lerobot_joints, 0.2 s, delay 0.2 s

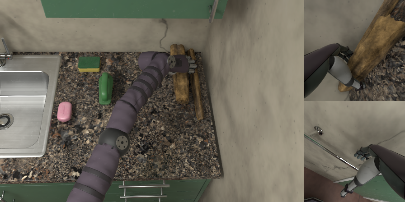R joints -52 17 -10 92 139 -60 -127, 481 91 268, 0 0 -100, 100 0 0, 114, tips 15 -24 137, 21 109 141, 4 109 141, -13 110 136, -28 111 118. L joints 68 59 42 20 -16 44 -79, 465 955 27, 13 49 -86, -99 0 -15, 86, tips 15 8 140, 21 -92 140, 4 -94 140, -12 -92 136, -27 -94 121. Torso joints 480. Camera 264 99 1102, 6 55 -84, 100 -4 4
{"right_j1.pos": -51.8, "right_j2.pos": 17.2, "right_j3.pos": -10.2, "right_j4.pos": 91.6, "right_j5.pos": 139.3, "right_j6.pos": -60.1, "right_j7.pos": -127.0, "right_grip.pos": 100, "right_thumb_x.pos": 15.0, "right_thumb_y.pos": -24.4, "right_thumb_z.pos": 137.4, "right_index_x.pos": 21.1, "right_index_y.pos": 109.2, "right_index_z.pos": 140.6, "right_middle_x.pos": 3.9, "right_middle_y.pos": 109.5, "right_middle_z.pos": 140.5, "right_ring_x.pos": -12.6, "right_ring_y.pos": 110.0, "right_ring_z.pos": 135.9, "right_little_x.pos": -28.1, "right_little_y.pos": 111.1, "right_little_z.pos": 118.2, "left_j1.pos": 68.5, "left_j2.pos": 58.7, "left_j3.pos": 42.1, "left_j4.pos": 19.6, "left_j5.pos": -15.8, "left_j6.pos": 44.1, "left_j7.pos": -78.9, "left_grip.pos": 75, "left_thumb_x.pos": 14.7, "left_thumb_y.pos": 8.1, "left_thumb_z.pos": 140.0, "left_index_x.pos": 21.3, "left_index_y.pos": -92.2, "left_index_z.pos": 140.2, "left_middle_x.pos": 4.0, "left_middle_y.pos": -93.6, "left_middle_z.pos": 140.4, "left_ring_x.pos": -12.5, "left_ring_y.pos": -92.5, "left_ring_z.pos": 136.2, "left_little_x.pos": -27.5, "left_little_y.pos": -94.1, "left_little_z.pos": 121.0, "t1.pos": 479.8}

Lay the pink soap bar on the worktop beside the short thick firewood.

{"right_j1.pos": -51.8, "right_j2.pos": 17.1, "right_j3.pos": -10.2, "right_j4.pos": 91.6, "right_j5.pos": 139.3, "right_j6.pos": -60.1, "right_j7.pos": -127.0, "right_grip.pos": 100, "right_thumb_x.pos": 15.0, "right_thumb_y.pos": -24.3, "right_thumb_z.pos": 137.4, "right_index_x.pos": 21.1, "right_index_y.pos": 109.2, "right_index_z.pos": 140.6, "right_middle_x.pos": 3.9, "right_middle_y.pos": 109.5, "right_middle_z.pos": 140.5, "right_ring_x.pos": -12.6, "right_ring_y.pos": 110.0, "right_ring_z.pos": 135.9, "right_little_x.pos": -28.1, "right_little_y.pos": 111.1, "right_little_z.pos": 118.2, "left_j1.pos": 69.0, "left_j2.pos": 54.1, "left_j3.pos": 40.5, "left_j4.pos": 22.6, "left_j5.pos": -14.6, "left_j6.pos": 45.4, "left_j7.pos": -76.7, "left_grip.pos": 73, "left_thumb_x.pos": 14.8, "left_thumb_y.pos": 8.0, "left_thumb_z.pos": 140.0, "left_index_x.pos": 21.6, "left_index_y.pos": -91.0, "left_index_z.pos": 140.8, "left_middle_x.pos": 4.3, "left_middle_y.pos": -91.4, "left_middle_z.pos": 140.7, "left_ring_x.pos": -12.5, "left_ring_y.pos": -92.3, "left_ring_z.pos": 136.1, "left_little_x.pos": -27.5, "left_little_y.pos": -94.7, "left_little_z.pos": 120.9, "t1.pos": 479.8}
